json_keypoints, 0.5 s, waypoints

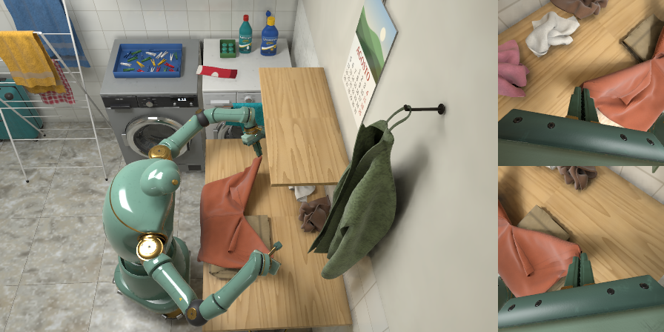R 605 -292 1016, 29 41 -86, 81 -58 0, 2. L 606 273 1009, 29 -41 -86, -82 -58 0, 3. Base. Camera 436 -893 2450, 6 60 -80, 100 -6 3
{"right": {"points": [569.8, -341.7, 1119.5, 596.3, -285.9, 1016.0, 614.0, -298.6, 1016.1]}, "left": {"points": [571.0, 322.4, 1112.8, 596.7, 266.6, 1009.1, 615.5, 280.0, 1009.2]}, "base": [0.0, 0.0, 0.000]}

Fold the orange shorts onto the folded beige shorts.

{"right": {"points": [613.5, -337.7, 1063.3, 645.2, -280.6, 962.0, 661.9, -293.9, 962.0]}, "left": {"points": [619.3, 326.8, 1056.2, 644.6, 271.4, 952.2, 661.9, 283.4, 952.2]}, "base": [0.2, 0.0, 0.000]}
